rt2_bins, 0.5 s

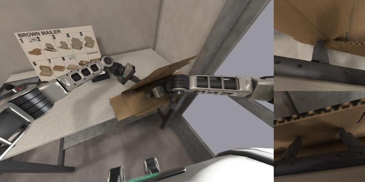R 444 -192 868, 54 17 -82, -30 95 0, 100. L 503 -115 917, -10 -78 -61, 9 61 -79, 0. Base. Head -12 48. Camera 116 -16 1277, 66 -14 -74, -21 -98 0

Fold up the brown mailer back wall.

0 128 128 128 128 128 128 22 121 123 123 142 127 137 255 128 128 128 128 128
